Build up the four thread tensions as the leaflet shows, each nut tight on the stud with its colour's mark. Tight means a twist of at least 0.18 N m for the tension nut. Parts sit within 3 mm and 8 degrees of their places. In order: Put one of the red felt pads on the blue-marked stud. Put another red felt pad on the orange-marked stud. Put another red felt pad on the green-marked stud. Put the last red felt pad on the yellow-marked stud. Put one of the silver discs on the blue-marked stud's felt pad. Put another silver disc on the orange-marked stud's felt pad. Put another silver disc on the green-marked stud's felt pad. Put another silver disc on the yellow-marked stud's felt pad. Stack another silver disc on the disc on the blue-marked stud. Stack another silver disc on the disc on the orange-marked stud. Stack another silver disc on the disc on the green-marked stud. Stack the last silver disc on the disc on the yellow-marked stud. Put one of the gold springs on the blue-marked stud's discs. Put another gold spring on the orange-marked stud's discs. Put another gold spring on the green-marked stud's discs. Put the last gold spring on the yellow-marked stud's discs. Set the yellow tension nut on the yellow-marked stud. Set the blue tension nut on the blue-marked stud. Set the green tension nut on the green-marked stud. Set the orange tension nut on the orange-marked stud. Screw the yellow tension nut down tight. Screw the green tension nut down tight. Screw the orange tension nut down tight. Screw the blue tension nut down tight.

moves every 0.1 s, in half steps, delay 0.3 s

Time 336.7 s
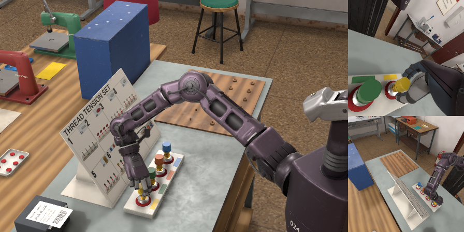C535 R467763532500600500548500412034t513516605i520562606m505562606r492534555l482533550e510684549

R501500497500558500500t502520494i499491497m499492496r500500497l500500498
R501498497500588500500t503530488i498486495m499487494e540464517
R501498497500600500500t503530488i498486495m499487494l501500498
R501498497500600500500t504531487i497484494m500485493r500500498l501501498
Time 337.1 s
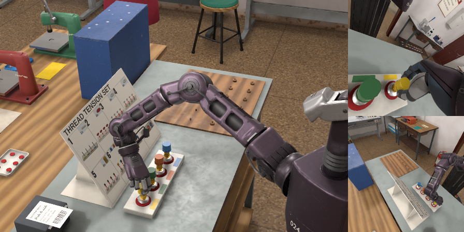C535 R467763532500600500542500409024t512519605i520556605m505556605r492534555l482533550e509685549

R501496497500600500500r500500498
R501498497500600500500i498484495m500485494r500500498l500500498
R501498497500598500500t504529489i498485496m499486495r500500498l500500498
R501498497501598502500t503527490i498486496r500500498
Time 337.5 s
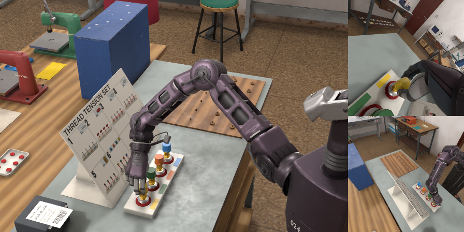C535 R467764532500600500471500404022t512521604i520555605m505556605r492534552l483533547e518676552

R501498497503598501500t504525491i498488496m499487495r500500498l500500498
R499498498502598499500t503521493i498490497m499490496r499501498l500501498
R499498498500598500500t504517495i498492497m499491497
R501498497500600500500t503515496i498493498m500492497e493528519
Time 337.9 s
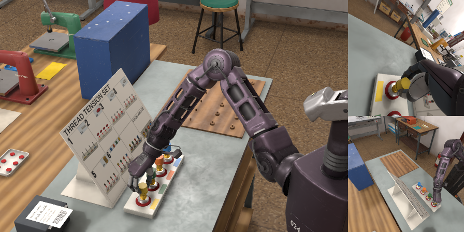C535 R467763532500600500410500457022t512521604i520555606m505556605r492534549l482533544e529669555

R501498497500600500500t503514496r500501499l500501500
R501500497503598501500t502516496i499491498e456532495
R501500497503598501500t502518495i499490497m499491496r500501499
R501498497502578499500t501509498i499495499m499495499e453530485
